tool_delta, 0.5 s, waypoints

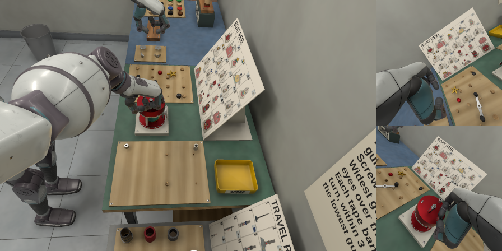R -92 621 550, 0 100 0, 93 0 36, 0, tips 24 42 133, 28 72 134, 9 54 85. L -103 539 902, 0 100 0, -100 0 -7, 13, tips 24 -35 134, 26 -81 135, 9 -54 93. Base. Camera 728, 6 78 62, 100 -8 0

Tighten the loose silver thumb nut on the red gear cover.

R502497501500500616499t501509496i500493497m500501495 L500500501500500500501t500501500i500499500m500500499 B500500500
